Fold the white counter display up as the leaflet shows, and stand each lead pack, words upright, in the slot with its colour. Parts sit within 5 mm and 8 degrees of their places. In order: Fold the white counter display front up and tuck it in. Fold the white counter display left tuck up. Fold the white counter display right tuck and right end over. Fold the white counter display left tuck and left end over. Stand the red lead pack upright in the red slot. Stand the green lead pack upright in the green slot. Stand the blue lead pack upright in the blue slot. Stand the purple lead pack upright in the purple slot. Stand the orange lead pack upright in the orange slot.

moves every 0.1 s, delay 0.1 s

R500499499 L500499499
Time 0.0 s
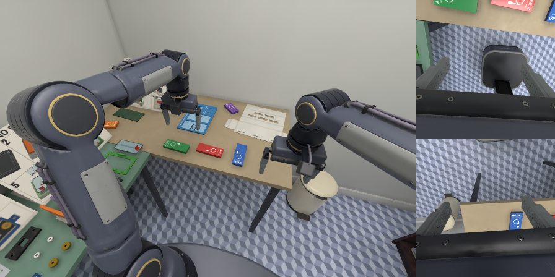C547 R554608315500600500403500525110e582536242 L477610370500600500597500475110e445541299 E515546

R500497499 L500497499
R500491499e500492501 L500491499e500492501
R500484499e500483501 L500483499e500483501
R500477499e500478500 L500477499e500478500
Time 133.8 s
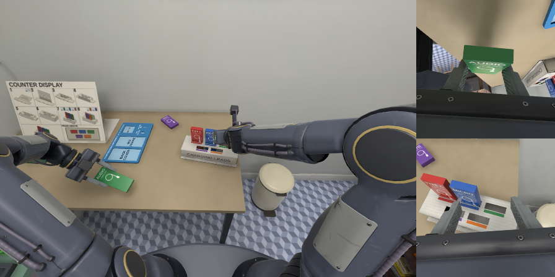C547 R520626373483566573597500523076e562536277 L410648334560580497538475589052e408550283 E502547

R520497494501487501500e501496488 L522491502508508507500
R520496495500487500500e492495489 L522491503509508507500
R520493495501485501500e501498493 L524491503510509507500
R525497493500483501500 L527490503510510508500
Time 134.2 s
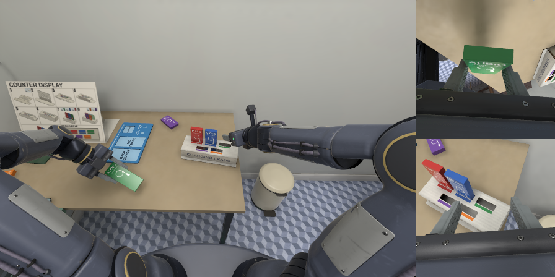C547 R528625370467565568590501543076e563535272 L420644336551586501552469579052e414544277 E502547

R527496493501483501500 L528489504511511508500
R526495493501483500500 L527488505511510508500
R526495492500483500500 L528488505511510508500
R527496492500483501500 L529489505511510508500
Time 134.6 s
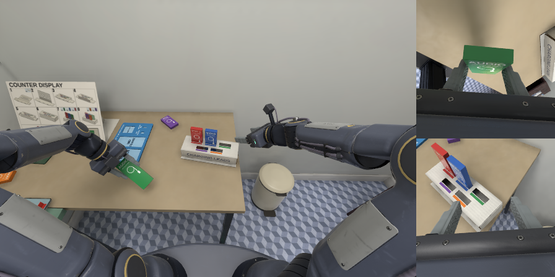C547 R540623368450564558576501565076e568536273 L432640338540591508568464564052e418540269 E502547

R526496492501483501500 L529489504511510508500
R525495492501483501500 L529488505511511508500
R525495491500483501500 L530489506511510508500
R526496491500483500500 L533491507511510508500
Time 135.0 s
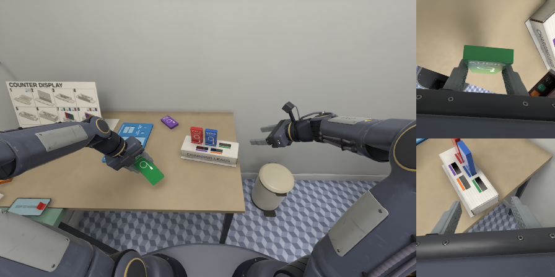C547 R551621364436563544557501582076e571539278 L444635341531594518581465546052e421538264 E502547

R526496491501482500500 L538493510511510508500
R523496493501485501500 L541495512511510508500
R512498496500492501500 L543496513511510508500
R502499498 L542496512511510508500
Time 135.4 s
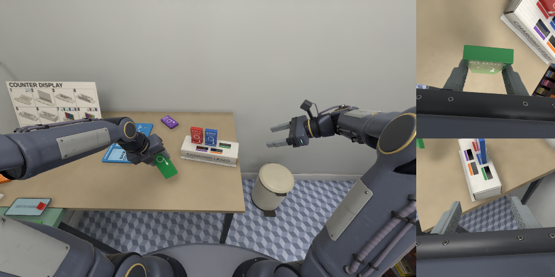C547 R561620361427562529537501593076e574542285 L461633346522593529591469528052e423537267 E502547

L541495512511510508500
L540496512511510508500
R500499499 L542496513511510508500
L542496513511510508500
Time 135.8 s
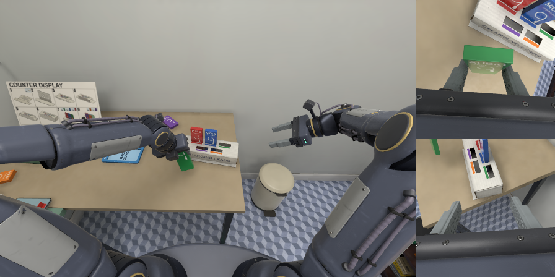C547 R561620361427562528537501593076e574542285 L479631351516590541597479509052e431537276 E502547

L542495513511510508500
L541495513511510507500
L541495513511510507500
L541495514510509507500
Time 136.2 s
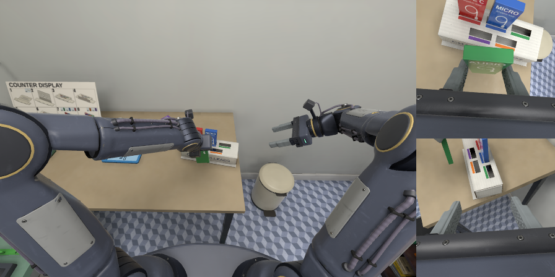C547 R561620361427562528537501593076e574542285 L498630358513584553599490492052e443538283 E502547

L539497518508508506500
L535499524505505504500
L531502530503502502500
L525504534
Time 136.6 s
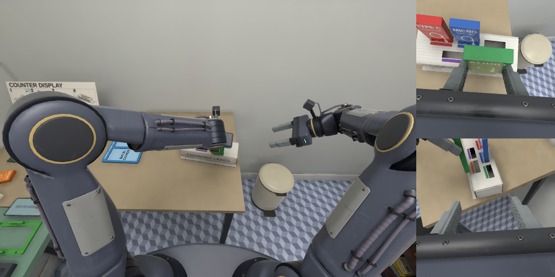C547 R561620361427562528537501593076e574542285 L515629367512579560598500481052e457542293 E502547

L517505538e514520529
L509504534
L502502519
hold
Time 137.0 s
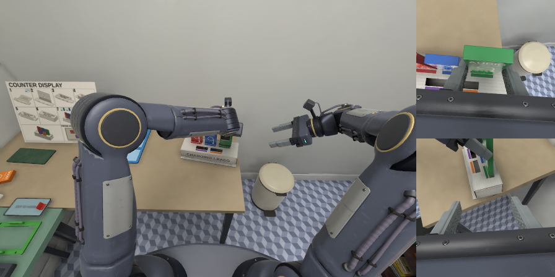C548 R561620361427562528537501593076e574542284 L521631382511579560598500482052e461548302 E502547

hold
hold
hold
hold
R497499500 L498499499
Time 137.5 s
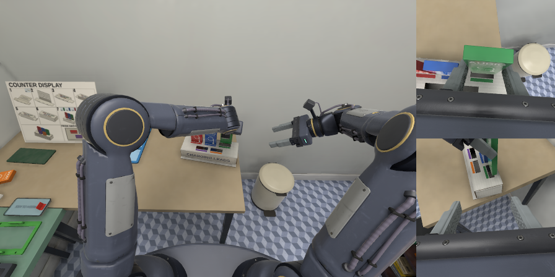C547 R561619361427562528537501593076e574542284 L521631382511579561598500481052e461548302 E502547

hold
L498499499
hold
hold
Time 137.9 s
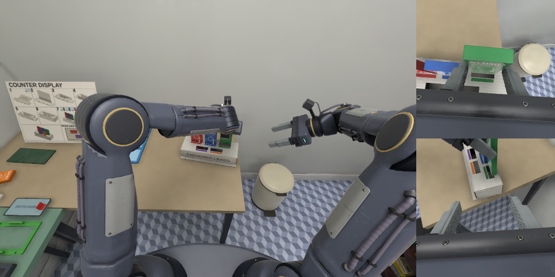C547 R561619361427562528537501593076e574542285 L521631382511579560598500481052e461548302 E502547

L498501497
L497503494
L498503494
L498504496
hold
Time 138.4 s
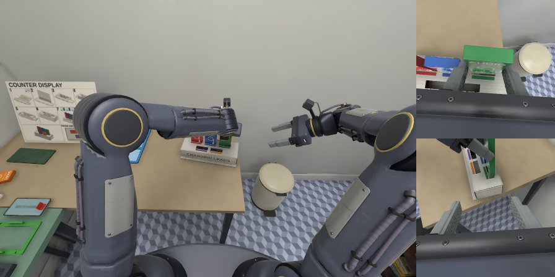C547 R561619361427562528537501593076e574542285 L520633381512579561598500481052e461548301 E502547

hold
hold
L499500499
L499501499
L499502499
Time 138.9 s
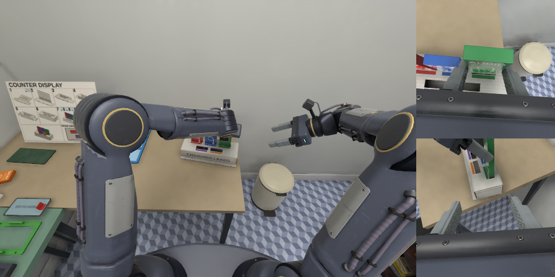C547 R561619361427562528537501593076e574542285 L520634380511579560598500482052e461548301 E502547

L499503499
L499503499
L499502499
L499502499
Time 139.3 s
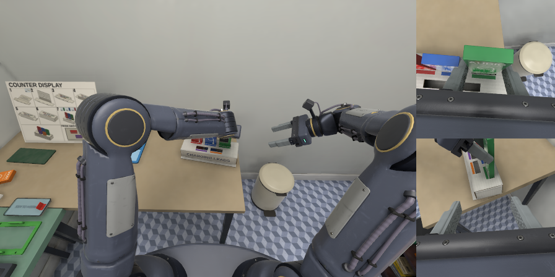C547 R561619361427562528537501593076e574542284 L520635381511579561598500482052e462548302 E502547

L500503499
L500504498
L500504498
L499505499
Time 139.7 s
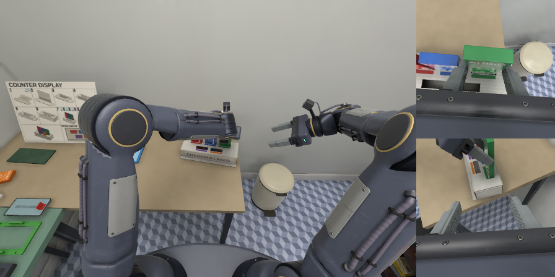C547 R561619361427562528537501593076e574542284 L520637380511579560598500481052e463549302 E502547

L499505500
L499505499
L499504499
L499504499
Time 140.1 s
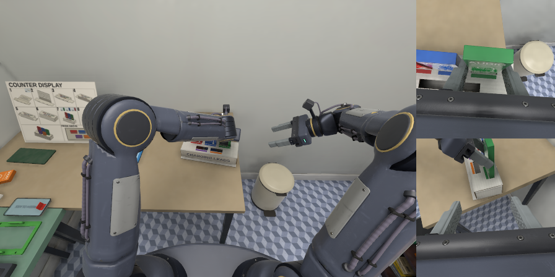C547 R561619361427562528537501593076e574542284 L520639380511579560598500482052e464549303 E502547

L499505499
L499505499
L500505499
L500505499
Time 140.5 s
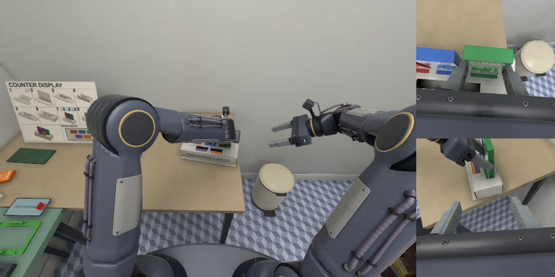C547 R561619361427562528537501593076e574542284 L520642380511579560598500482052e465550303 E502547

L499504499
L499504499
L499505499
L499505499
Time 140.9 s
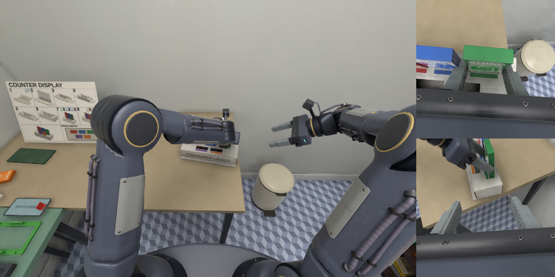C547 R561619361427562528537501593076e574542285 L520644380512579560598500481052e466551304 E502547

L499504499
L499502499
L499501499
L499501499
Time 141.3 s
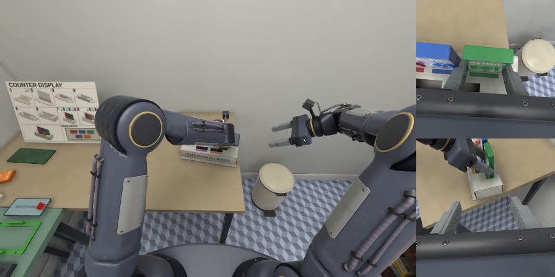C547 R561619361427562528537501593076e574542284 L520646380511579560598500481052e467551304 E502547

L499502499
L499502499
L499499499
hold
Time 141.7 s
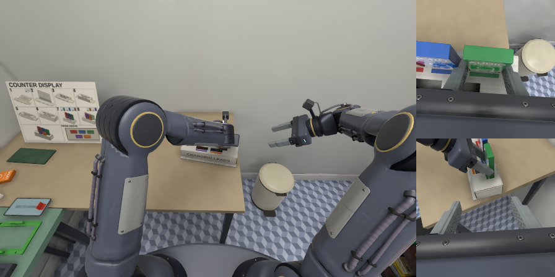C547 R561619361427562528537501593076e574542285 L520647380512579561598500481052e468551304 E502547

hold
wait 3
L499499499500500500514
L499499499500500500505
hold
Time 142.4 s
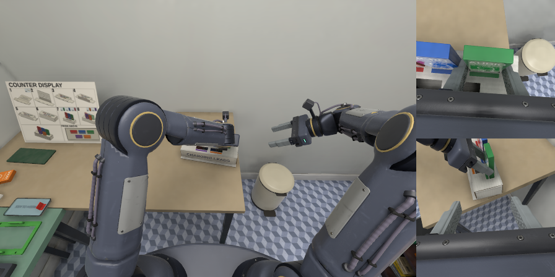C547 R561619361427562528537501593076e574542284 L520646380511579560598500481052e467551304 E502547

hold
hold
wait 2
L499498498
L499496496
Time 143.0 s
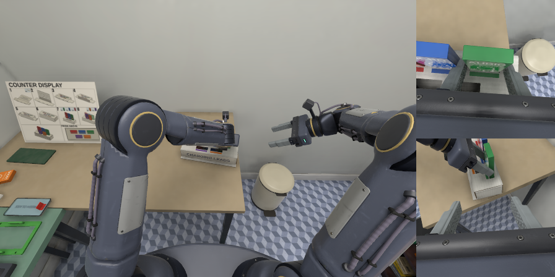C547 R561619361427562528537501593076e574542284 L520646380511579560598500482057e467551304 E502547

L499493494
L498490492
L497488490
L497486488
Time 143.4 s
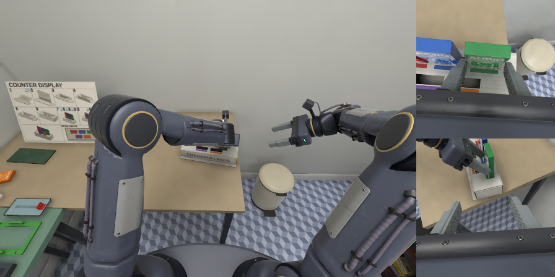C547 R561619361427562528537501593076e574542285 L520642377511579560598500482057e465548301 E502547

L497484487
L497482486
L497481485
L496482486500500500519
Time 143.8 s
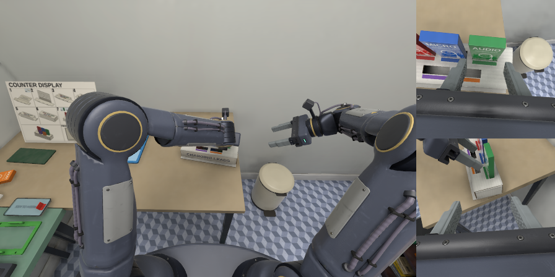C547 R561619361427562528537501593076e574542285 L519635372512579561598500481057e461544296 E502547

L493482486498498496500
L490482486495496491500
L487484488493494487500
L486487491492493486500
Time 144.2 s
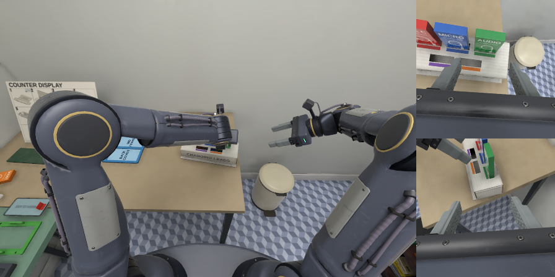C547 R561619362427562528537501593076e574542285 L515628366518581556598487487076e451541291 E502547

L486491494491492487500
L487494496491493487500
L486495496490493487500
L486495497490493487500
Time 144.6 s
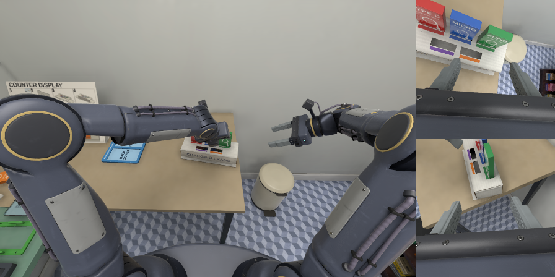C547 R561619362427562528537501593076e574542285 L509625364528583547594467502076e441540289 E502547

L487495497490492488500
L487496498490492489500
L486497498489493489500
L486497499488493489500
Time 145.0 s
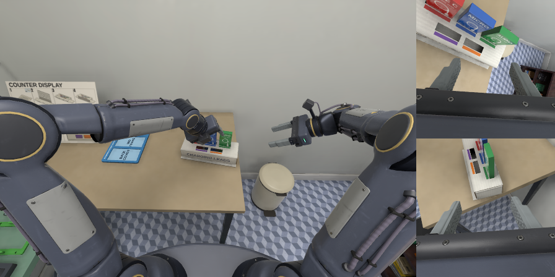C547 R561619362427562528537501593076e574542285 L503623363538584538586453519076e432542289 E502547

L486497499488492489500
L486498499488492490500
L486498499488493490500
L486499500488493490500
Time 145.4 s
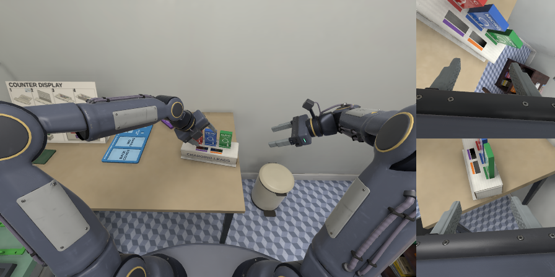C547 R561619361427562528537501593076e574542285 L497622363548583528574445538076e425544289 E502547

L487499500487493491500
L487499499486493491500
L486500500486493492500
L486500501486493492500
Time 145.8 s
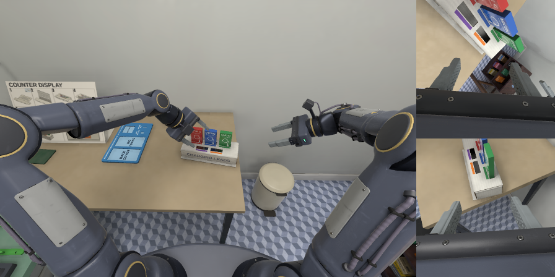C547 R561619361427562528537501593076e574542285 L492622364556581517562445556076e421547291 E502547

L486500501486493493500
L486500500486493493500
L487500500485493493500
L486500501485493494500
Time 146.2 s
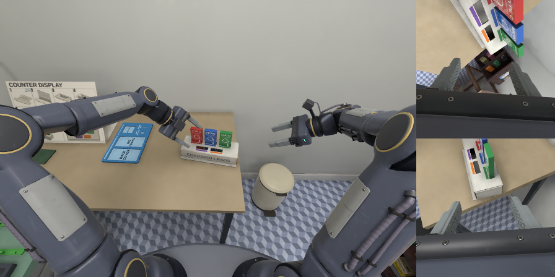C547 R561619361427562528537501593076e574542285 L486622364564577506549454574076e418550294 E502547

L486500501485494495500
L486500500485494495500e492512511
L486499501485494495500
L486499501484494495500
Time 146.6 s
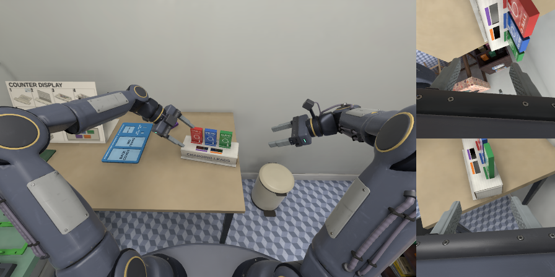C547 R561619361427562528537501593076e574542284 L480622365569572495539469587076e415555298 E502547

L486500501483494496500
L486500501484495497500
L486499501484496497500
L486499501484495497500
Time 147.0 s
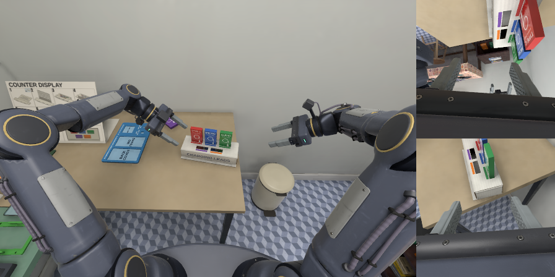C547 R561619361427562528537501593076e574542284 L474622366574565483530490595076e414560303 E502547

L490499500488496498500
hold
L500499499499500500500
hold
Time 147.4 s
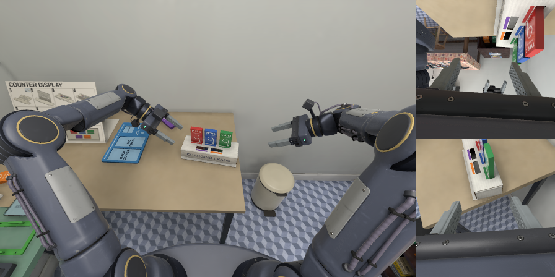C547 R561619361427562528537501593076e574542284 L471622366576562479527500596076e413562305 E502547

L500500499
hold
hold
L501500499
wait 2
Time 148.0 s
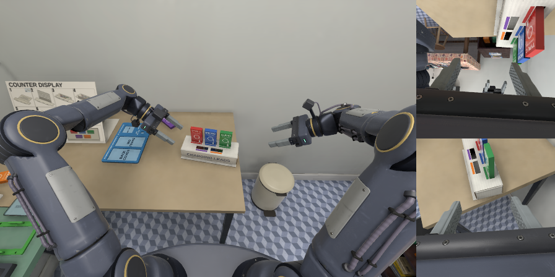C547 R561619361427562528537501593076e574542284 L471623366576562479527500596076e413562305 E502547

hold
B501504501
B504515503
B507529506
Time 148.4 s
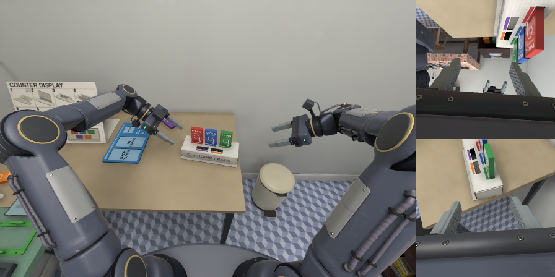C547 R560620362427562528537501593076e572542285 L471622366576562479527500596076e412562306 E502547

B509541509
B511550511
B513556512
B513558512
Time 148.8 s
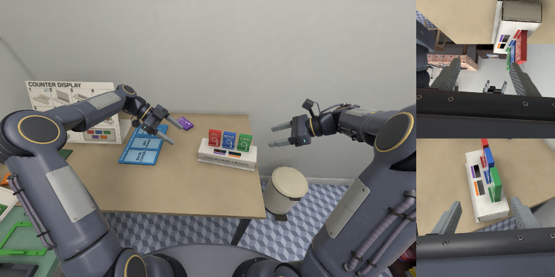C547 R561619362427562528537501593076e573542285 L471623366576562479527500596076e413562305 E502547

B512552512
B511546511
L502498498500500500500 B508536508
B505522504
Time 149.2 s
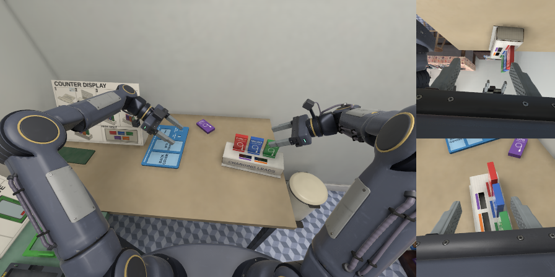C548 R561619361427563528537501593076e575542284 L472623366576561479527500596076e414562305 E502547

hold
L504499499
hold
hold
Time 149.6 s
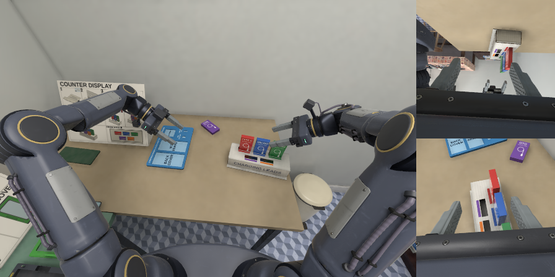C547 R561619361427562528537501593076e574542284 L471622366576562479527500596076e413562305 E502547

hold
hold
hold
R487500510499503499500
